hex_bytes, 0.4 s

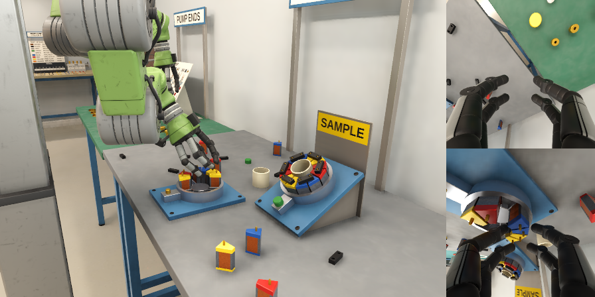R -41 311 816, 57 81 -18, 29 0 96, 37, tips 18 -27 147, 18 26 147, -18 18 144, -18 -18 145. L -208 184 1306, 14 99 -3, 19 0 98, 40, tips 18 28 147, 18 -28 147, -18 -28 146, -18 28 147. Base. Camera 1263, 0 31 95, 100 1 0

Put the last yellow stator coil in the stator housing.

772802780800800800B548008008008008008008008168088007EA808800800800800800800AE5800800800800800800800800800800800800800800800
